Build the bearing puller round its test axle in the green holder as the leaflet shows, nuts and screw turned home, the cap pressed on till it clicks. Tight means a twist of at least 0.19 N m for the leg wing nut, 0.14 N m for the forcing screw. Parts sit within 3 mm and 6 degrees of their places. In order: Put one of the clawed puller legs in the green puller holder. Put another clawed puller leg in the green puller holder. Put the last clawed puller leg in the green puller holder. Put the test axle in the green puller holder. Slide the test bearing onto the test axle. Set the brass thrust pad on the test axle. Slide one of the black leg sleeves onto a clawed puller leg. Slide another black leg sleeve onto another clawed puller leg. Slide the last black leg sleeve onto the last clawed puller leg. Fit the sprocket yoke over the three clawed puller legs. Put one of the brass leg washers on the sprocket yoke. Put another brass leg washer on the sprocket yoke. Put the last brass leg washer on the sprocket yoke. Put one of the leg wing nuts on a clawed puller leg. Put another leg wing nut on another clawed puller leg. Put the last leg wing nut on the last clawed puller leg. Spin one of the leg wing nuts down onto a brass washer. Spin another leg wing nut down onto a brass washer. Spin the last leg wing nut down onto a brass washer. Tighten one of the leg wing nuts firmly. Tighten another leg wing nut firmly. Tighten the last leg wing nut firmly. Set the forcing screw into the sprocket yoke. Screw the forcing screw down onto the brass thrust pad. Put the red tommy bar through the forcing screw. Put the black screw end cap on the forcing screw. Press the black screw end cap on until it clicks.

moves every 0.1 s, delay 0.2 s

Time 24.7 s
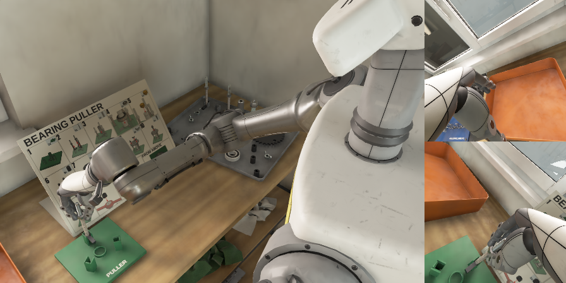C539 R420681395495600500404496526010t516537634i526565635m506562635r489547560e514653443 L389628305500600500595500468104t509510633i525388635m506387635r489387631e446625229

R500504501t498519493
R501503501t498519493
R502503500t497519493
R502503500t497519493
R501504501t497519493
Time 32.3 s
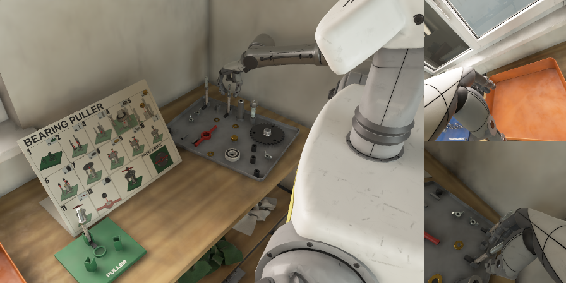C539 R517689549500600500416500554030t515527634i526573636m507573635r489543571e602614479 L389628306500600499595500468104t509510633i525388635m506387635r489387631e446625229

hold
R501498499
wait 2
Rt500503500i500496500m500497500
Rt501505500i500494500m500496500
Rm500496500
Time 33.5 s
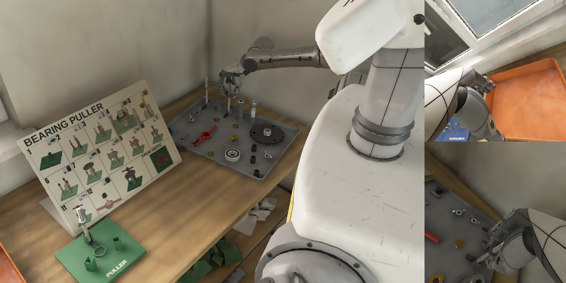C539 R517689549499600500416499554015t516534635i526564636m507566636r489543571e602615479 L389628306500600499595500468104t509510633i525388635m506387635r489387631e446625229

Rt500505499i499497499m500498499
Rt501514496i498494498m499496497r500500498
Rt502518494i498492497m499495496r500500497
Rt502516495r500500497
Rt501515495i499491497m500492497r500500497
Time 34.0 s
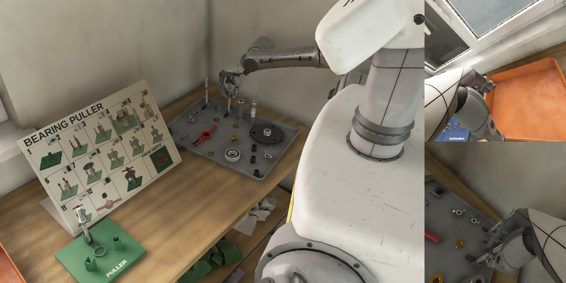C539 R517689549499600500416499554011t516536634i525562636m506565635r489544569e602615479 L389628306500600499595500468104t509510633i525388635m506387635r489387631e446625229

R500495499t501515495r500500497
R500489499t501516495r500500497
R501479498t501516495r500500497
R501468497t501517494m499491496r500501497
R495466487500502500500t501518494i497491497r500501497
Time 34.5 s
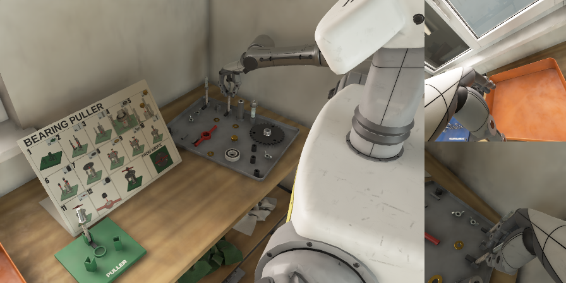C539 R517685549499600500416499554010t516536634i526562635m507565635r490544565e603612479 L389628306500600499595500468104t509510633i525388635m506387635r489387631e446625229

R486472471500504500500t501520493i497490497m499490496
R481482458500505500500t501521493i497489496r500501498
R478491452500506500500t501521493
R476497451499506500500t501520493r499502499
R476499451499506500500t501520493m500490495
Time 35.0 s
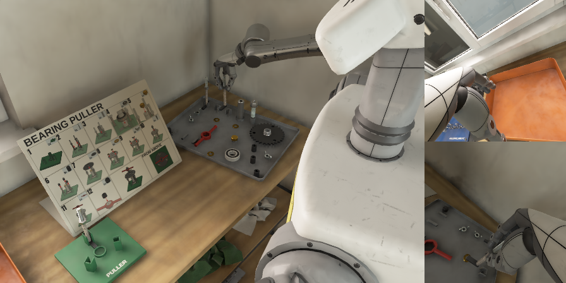C539 R509673533500600501420499560010t516537634i525562636m506564635r489545561e608604479 L389628305500600499595500468104t509510633i525388635m506387635r489387631e446625229

R476499451499506500500t501520493
R477499450499505500500t501520493
R477499450500505500500t501520493e484524501
R476499451500505500500t500520493e480527501
R476499451499505500500t500520493e474529501
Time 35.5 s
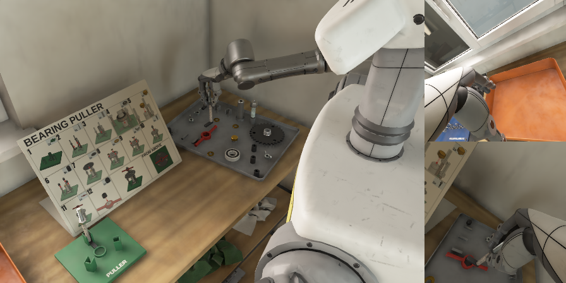C539 R496673506500600501428499569010t516537634i525562636m506564635r489547560e604616478 L389628305500600499595500468104t509510633i525388635m506387635r489387631e446625229

R476499451499506500500t500520493e469530500
R476499451500506500500t500520493e465530499
R477499451500505500500t500520493
R477499451499505500500t500520493
R476499450499506500500t499520493
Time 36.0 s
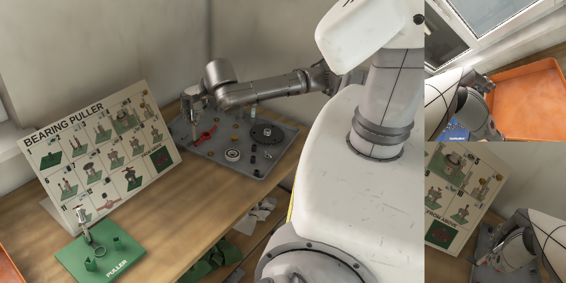C539 R483673479499600501436499577010t516537634i525561636m506564635r489547560e587632477 L389628305500600499595500468104t509510633i525388635m506387635r489387631e446625229

R476500451500506499500t499520493
R477500451500505499500t499520493
R477499451500505500500t499520493e447522483
R477499451500505500500t499520493e446520479
R477499452499505499500t499520493e445514478
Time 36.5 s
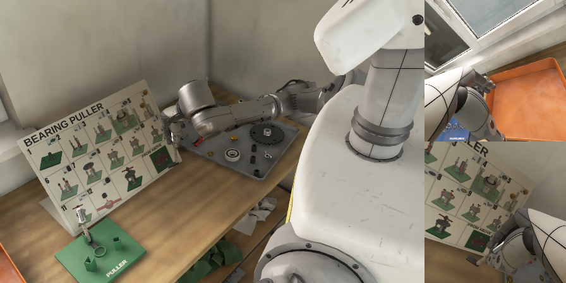C539 R470673452499600501445499584010t516537634i525561636m506564635r489547560e560648470 L389628305500600499595500468104t509510633i525388635m506387635r489387631e446625229

R476500450499505499500t499520493e442481496
R476500450499506500500t498520493e436449510
R477499453499506500500t498520493e434440506
R478498454499506499500t498520493e435447493
R478498454499506499500t498520493e438456481
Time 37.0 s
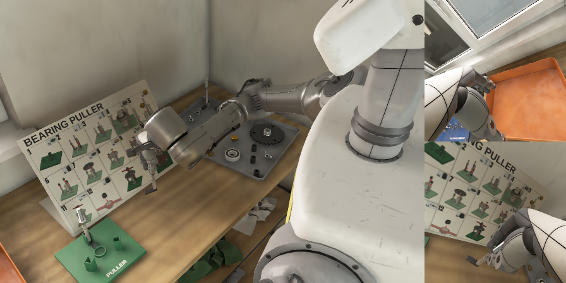C539 R456674425499600501454499589010t516537634i525561636m506564635r489547560e527635467 L389628305500600499595500469104t509510633i525388635m506387635r489387631e446625229

R478498453499506500500t498520493e444466472
R479498454499505500500t498520493e450474466
R480498458499505500500t498520493e458481465
R484498464499504500500t497520493e467485469
R488498472499503500500t497520493e474483474
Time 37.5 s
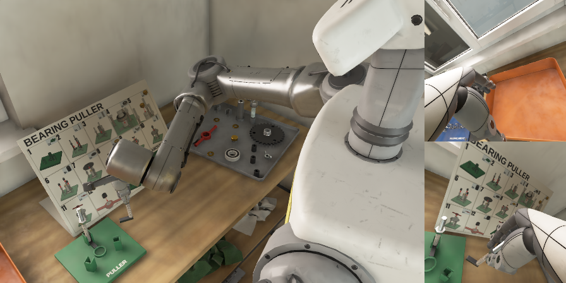C539 R444674400500600501465499594010t516537634i525561636m506564635r489547560e498618451 L389628305500600499595500468104t509510633i525388635m506387635r489387631e446625229

R492499481499502500500t497520493e481482481
R495498489499501500500t497520493m501491496e489485490
R499498496t497520493e495493495
Rt497520493e499498499
Rt497520493
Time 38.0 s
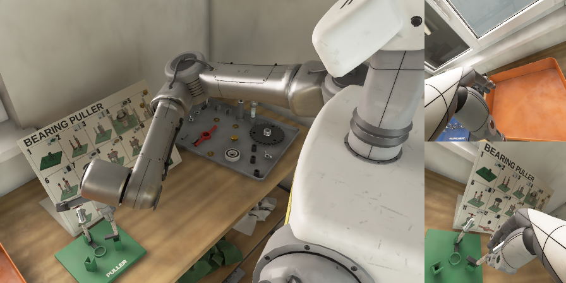C539 R439674390500600501468499595010t516536634i525561636m507564635r489547560e489611442 L389628305500600500595500468104t509510633i525388635m506387635r489387631e446625229

Rt496520493
Rt496520493
Rt496520493
R502499501t496520493
Rt496520493
R502499501t496520493
Rt496520493
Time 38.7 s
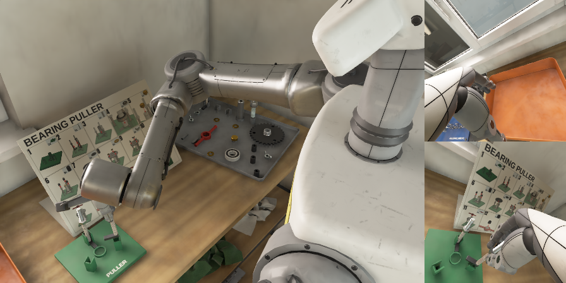C539 R439674390500600501468500595010t516536634i525561636m507564635r489547560e489611442 L389628305500600500595500468104t509510633i525388635m506387635r489387631e446625229

Rt496520493
Rt496520493
R501501500500501500500t496520493e498497498
R500503500t496520493e496494496
R499503500501502501500t496520493e495492495
R499503500t496520493e495492495
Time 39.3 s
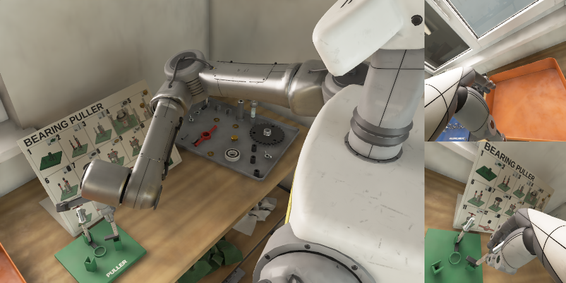C539 R439675390500600501469499595010t516536634i525561636m507564635r489547560e488609442 L389628305500600500595500468104t509510633i525388635m506387635r489387631e446625229

R499503500501501500500t496520493e496493496
R500503500500501500500t496520493e496493496
R501503500500501500500t495520493e496492496
R501502501t495520493e497493497
R501502500t495520493e499497499
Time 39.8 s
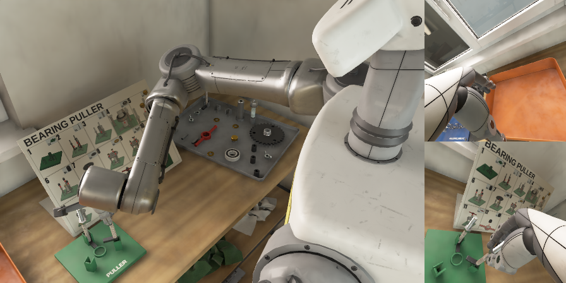C539 R438677390500600502471498596010t516536634i525561636m507564635r489547560e486605440 L389628305500600500595500468104t509510633i525388635m506387635r489387631e446625229

R502503500t495520492e499501498
R502504501t495520492
R502504501t495520492
R503504501t495520493i498490496
R503504501t495520493
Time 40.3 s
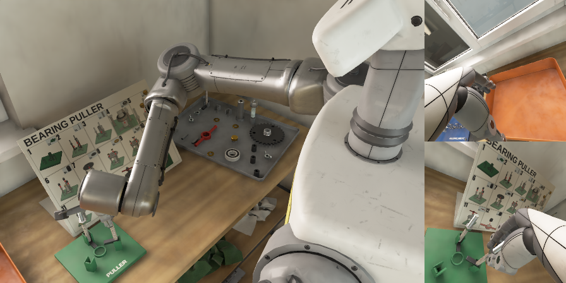C539 R438680390500600502471498596010t516536634i525561635m507564635r489547560e486605439 L389628305500600500595500468104t509510633i525388635m506387635r489387631e446625229

R503504500t495520493
R503504500t495520493
R503504501t495520493
R503504501t495520493
R502503501t495520493
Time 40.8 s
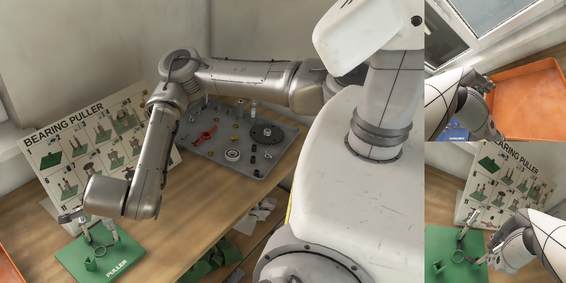C539 R439682390500600502471498596010t516536634i526561635m507564635r489547560e486607439 L389628305500600500595500468104t509510633i525388635m506387635r489387631e446625229

R502503501t495520493
R502504500t495520493
R501504500t495520493
R501503501t495520493
R502503501t494520493
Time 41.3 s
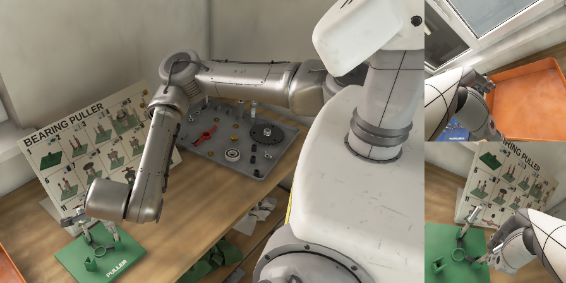C539 R439685390500600502471498596010t516536634i526561635m507564635r489547560e486609439 L389628305500600500595500468104t509510633i525388635m506387635r489387631e446625229

R502503500t494520493
R501503500t494520493
Rt494520493
Rt494520492
Rt494520492
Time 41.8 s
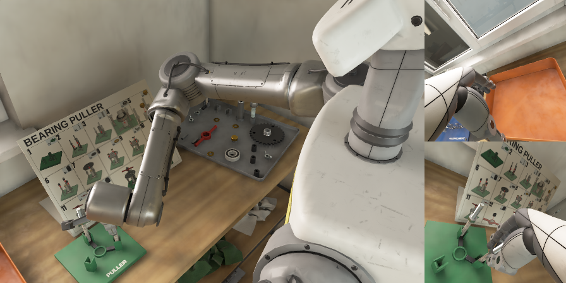C539 R439687390500600502471498596010t516536634i525561635m507564635r489547560e487610439 L389628305500600500595500468104t509510633i525388635m506387635r489387631e446625229

Rt494520493
Rt495515495i499493497m499493497
Rt498505499i500498499m500498499
Rt500499500i500501500m500501500
hold
Ri499501500m500501500
Rt500500499i500501500m500501500
R502497501t500498500i500503500m500503500
R502487501t499493500i500510500m500507500r500499503
R502474501t499492500i500511500m500507500r500499506e498481503
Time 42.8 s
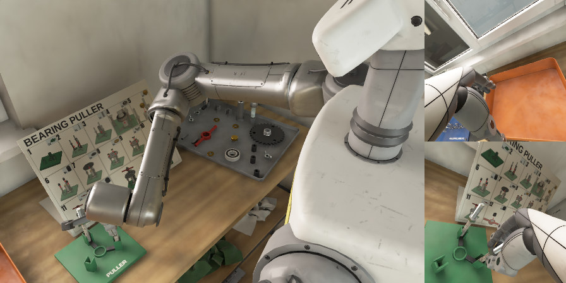C539 R439687390500600502471498596016t516533634i526564635m507567635r489547560e487610439 L389628305500600500595500468104t509510633i525388635m506387635r489387631e446625229

R502461502t499495500i500507500e495460502
R503455507500501500500t500499500r500499506e496446503
R509465525500502500500r501498505e508452517 Le499501502
R516480543500503500500e522471532
R519491553499503500500r500499502e530485538
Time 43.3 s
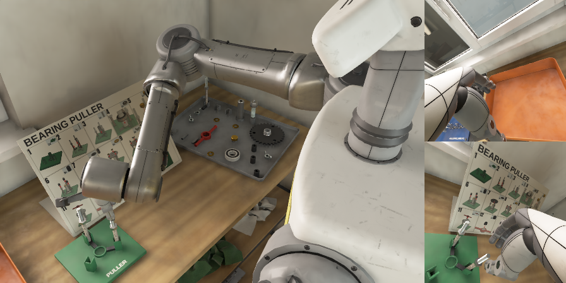C539 R441669395499600502472498596030t515527634i526573635m507574635r489544569e487590444 L389628305500600500595500468104t509510633i525388635m506387635r489387631e446625229

R519498554499503499500e533492538
R518499552500503499500r500500501e534495535
R518500551501503500500e534495531
R518500552501503500500e536495529
R519500552500503500500e538496527
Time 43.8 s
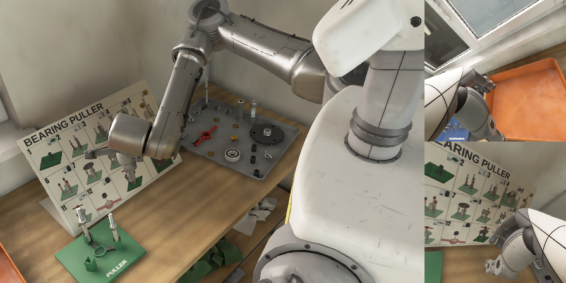C539 R450667424499600501478498598030t515527634i526573635m507574635r489544571e506584464 L389628305500600500595500468104t509510633i525388635m506387635r489387631e446625229

R519501553500503500500e541501527
R519500554500503500500
R519500553500503500500
R519500552500503500500
R518500552500503500500e536495513
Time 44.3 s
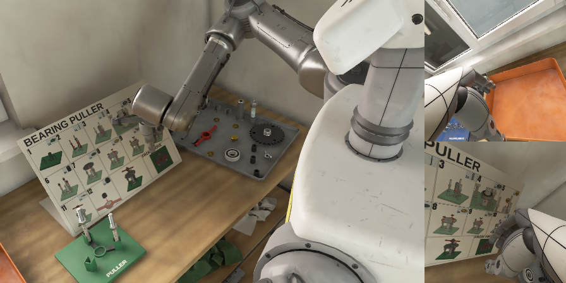C539 R460667453500600501483499599030t515527634i526573635m507574635r489544571e529583478 L389628305500600500595500468104t509510633i525388635m506387635r489387631e446625229

R518500552500503501500e534494510
R518500552500503501500e532496508
R519500552501503500500e531496507
R519500552501503500500e527497505
R518500551500503501500e525498504
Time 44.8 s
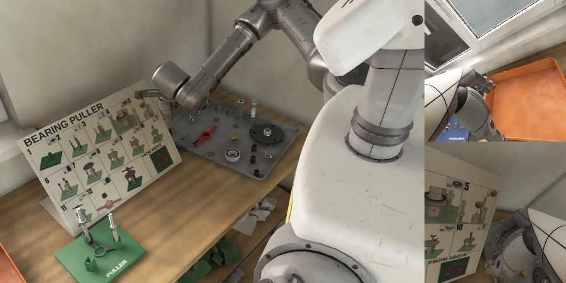C539 R469668483500600501489499599030t515527634i526573635m507574635r489544571e549580484 L389628305500600500595500468104t509510633i525388635m506387635r489387631e446625229

R518499552500503501500e523499503
R519499552501503500500e520499502
R518500552501503500500e515499501
R518500552500503501500e512501501
R518500551500503501500e509502501
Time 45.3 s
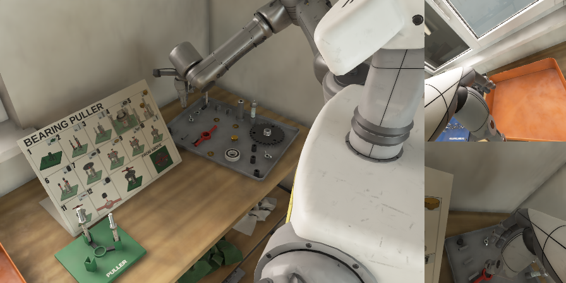C539 R479668512500600500494500600030t515527634i526573635m507574635r489544571e561578485 L389628305500600500595500468104t509510633i525388635m506387635r489387631e446625229

R518499551501503500500e506501500
R518499551501503500500e502503500
R517500551501503501500e498507501
R517501551501503501500e495509501
R517502550501503500500e489511501
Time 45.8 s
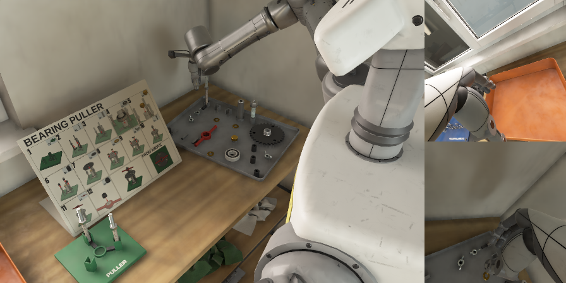C539 R488669541500600500500500600030t515527634i526573635m507574635r489544571e565579486 L389628305500600500595500468104t509510633i525388635m506387635r489387631e446625229

R516507545501502500500e486514501
R513513537501502501500e483517501
R507518522501502501500
R502519507
R500512500
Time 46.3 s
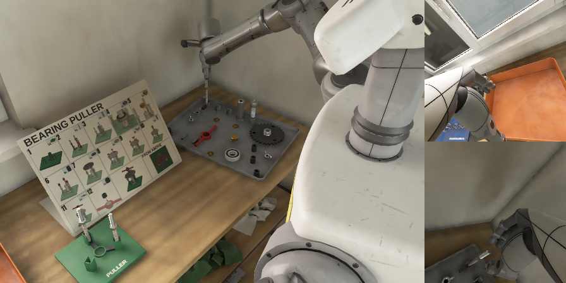C539 R496675563500600499504501600030t515527634i526573635m507574635r489544571e559586486 L389628306500600499595500468104t509510633i525388635m506387635r489387631e446625229

hold
hold
hold
hold
R501499499
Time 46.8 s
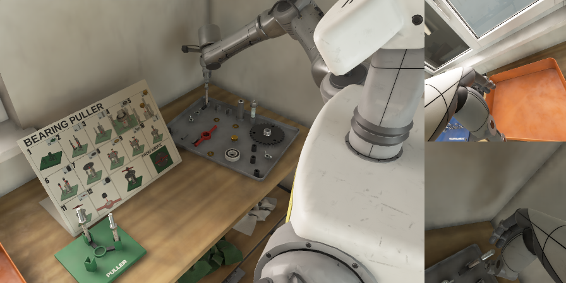C539 R495678563499600500504500600030t515527634i526573635m507574635r489544571e558589486 L389628305500600499595500468104t509510633i525388635m506387635r489387631e446625229

R501499498
hold
R500498498
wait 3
R501506498
R501514498
R501518498500500499500
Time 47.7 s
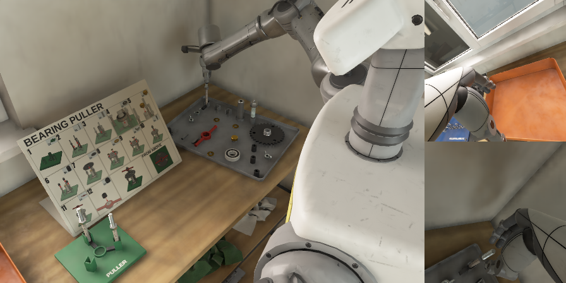C539 R495679563499600500504500600030t515527634i526573635m507574635r489544571e558589486 L389628305500600499595500468104t509510633i525388635m506387635r489387631e446625229

R500519498
R500515499
R501510499
R501504498
hold
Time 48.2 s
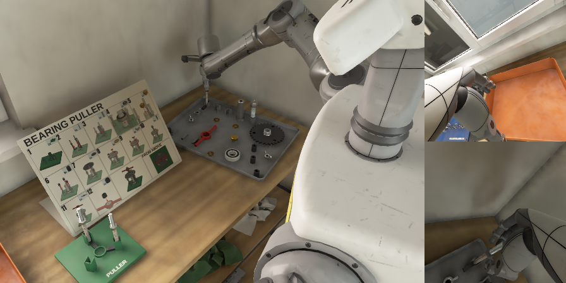C539 R495688563500600499504500600030t515527634i526573635m507574635r489544571e555595486 L389628306500600499595500468104t509510633i525388635m506387635r489387631e446625229

hold
hold
Rt500502500i500497500m500497500
Rt501504500i500496500m500495500
Ri500496500
Rt500503500i500495500m500495500
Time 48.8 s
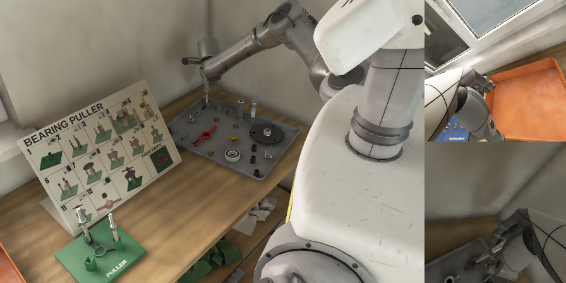C539 R495689563500600500504500600026t515529634i526571635m507571635r489544571e555595486 L389628305500600499595500468104t509510633i525388635m506387635r489387631e446625229

Rt500503500i500495500m500495500
Ri500495500m500495500
Rt500503501i500495500m500495500
Rt500503501i500495500m500495500
Rt500499500i500495500m499500500
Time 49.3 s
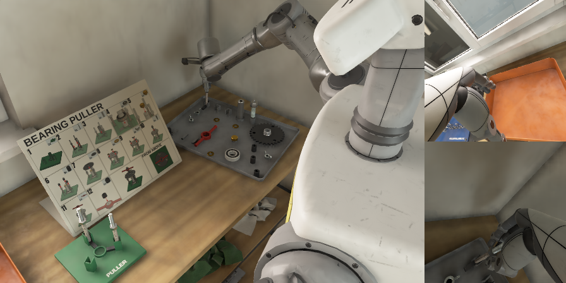C539 R495689563500600500504500600015t516533634i526564636m507564636r489544571e555595486 L389628305500600499595500468104t509510633i525388635m506387635r489387631e446625229

Rt501508497i499497498m499497498r500500499
Rt502516494i498495497m499493496r500500497
Rt502517495
Rt501514496i499493498r500500497
R501498499t501513497r500500497
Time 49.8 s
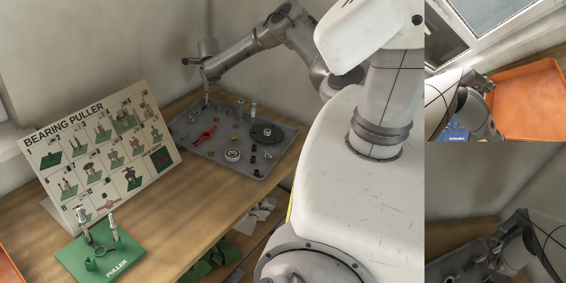C539 R495689563500600500504500600011t516535633i525563635m506563635r489544569e555595486 L389628306500600499595500468104t509510633i525388635m506387635r489387631e446625229

Rt501512496r500500497
Rt501513496r500500497
Rt501513496r500501497
R501495499t500513496r500501497
R501490499t500513496r500501497
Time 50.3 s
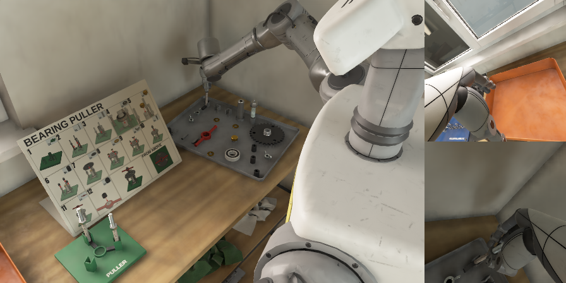C539 R495689563500600500504500600011t516535634i526562635m506563635r489544564e555595486 L389628305500600499595500468104t509510633i525388635m506387635r489387631e446625229

R501481499t500513496
R500471498500499500500t500513496r500501498
R498465492500495500500t500514496i498492497e511478500
R497466483500488500500t501516495i498491497m500492497r500502499e518475500
R495472474500483500500t501518494i497490496m500491496e523477499
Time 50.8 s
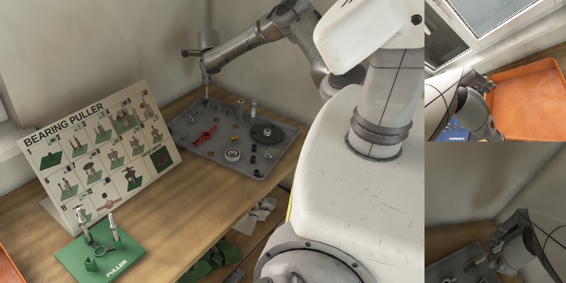C539 R495678562500600500501500600011t516535634i526562635m506563635r489546561e560588486 L389628306500600499595500468104t509510633i525388635m506387635r489387631e446625229

R494480466500482500500t501519494e523483499
R492487462499482500500t501519494e520486498
R491492461499481500500t501519493e516490498
R491494460499481500500t501519493e516493498
R491495459499482501500t501519493e513493498
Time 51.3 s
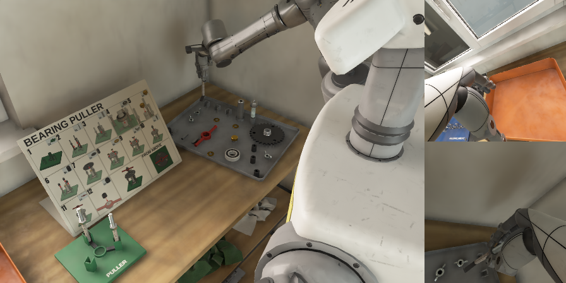C539 R491669545501600501468499595010t516536634i525562635m506562635r489547560e573578486 L389628305500600499595500468104t509510633i525388635m506387635r489387631e446625229

R491495459499482501500t500518494
R491495460499482500500t500518494
R491495460499482500500t500518494
R491495459499481500500t500518494
R491495459499481500500t500518494
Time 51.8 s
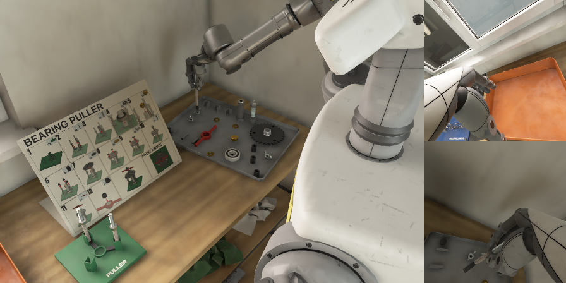C539 R486666523500600501438499579010t516536634i525563635m506562635r489547560e580575484 L389628305500600499595500468104t509510633i525388635m506387635r489387631e446625229

R491495459499482500500t500518494
R491495460499482500500t500518494
R490495460499481500500t500518494
R490494461499481500500t500518494
R489494460499482500500t500518494e493495500
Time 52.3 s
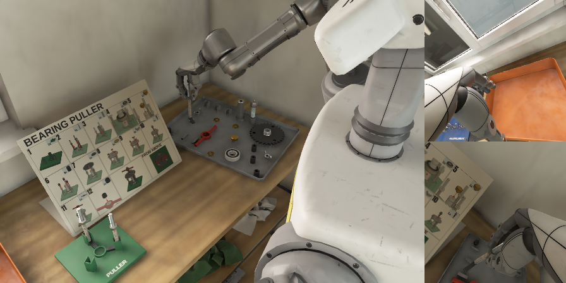C539 R481664502500600501415500553010t516536634i525563635m506562635r489547560e583574484 L389628305500600499595500468104t509510633i525388635m506387635r489387631e446625229

R489495460499482500500t500518494
R489495460499482500500t500518494
R489495461499482500500t500518493
R488494462499482500500t499518493
R488494461499482500500t499518494
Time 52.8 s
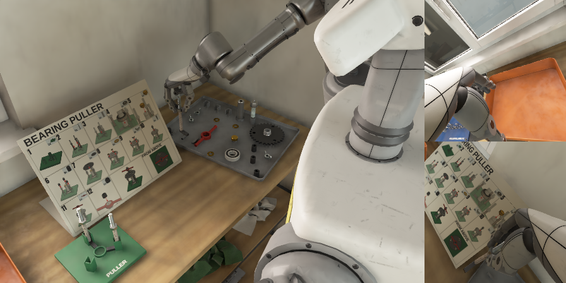C539 R474661480500600501402500521010t516536634i525563635m506562635r489547560e579572484 L389628305500600499595500468104t509510633i525388635m506387635r489387631e446625230

R487494461500482500500t499518494
R487494462500482500500t499518494e476494500
R486494462499482500500t499518494e473491499
R486494462499482500500t499518494e473493499
R486495463500482500500t499518494e471493498
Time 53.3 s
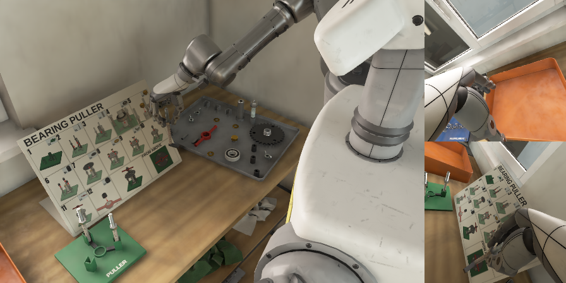C539 R467659459500600500401500486010t516535633i525562635m506562635r489547560e569569484 L389628305500600499595500468104t509510633i525388635m506387635r489387631e446625229

R486494463500482501500t499518494e469490496
R485494462500482500500t499518494
R485494463500482500500t499518494
R485494463499482500500t499518494
R484494463499482500500t499518494
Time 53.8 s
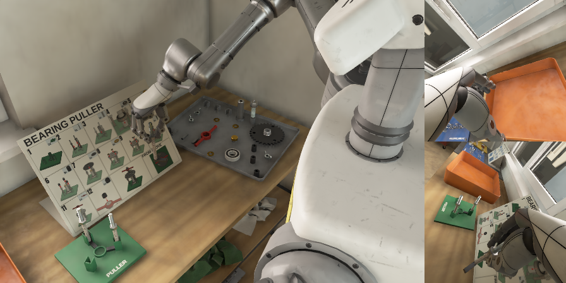C539 R458656439500600501412500453010t516535633i525562635m506562635r489547560e552564481 L389628305500600499595500468104t509510633i525388635m506387635r489387631e446625229

R483495464500483500500t498518494
R483495464500482500500t498518494
R483494464500482500500t498518494
R484494464500482500500t498518494e464507487
R484494465500482500500t498518493
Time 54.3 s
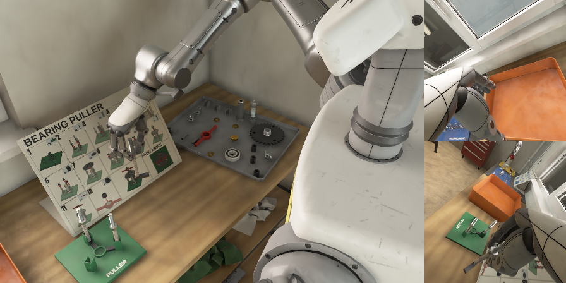C539 R448654419500600500433500426011t516535633i525562635m506562635r489547560e532560474 L389628305500600499595500468104t509510633i525388635m506387635r489387631e446625229

R483494465500482500500t498518493
R483494464500482500500t498518494
R483494464499482500500t498518494e465517483
R483495465499483500500t498518494
R483495465500483501500t498518494
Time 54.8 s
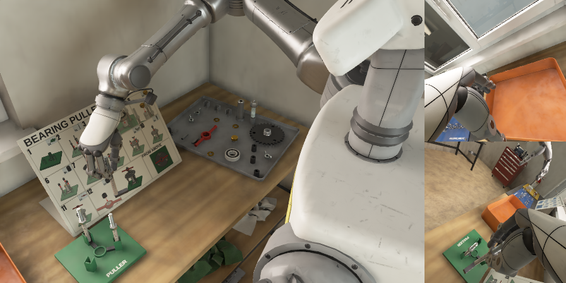C539 R438651400500600500463500407010t516535633i525562635m506562635r489547560e514567467 L389628305500600499595500468104t509510633i525388635m506387635r489387631e446625229

R484497465500483501500t498518494
R484503466500482500500t498518494e465522472
R485512470500482500500t497518494e465524469
R487522475500482501500t497518494e470529471
R491530481500483501500t497518494e474534473
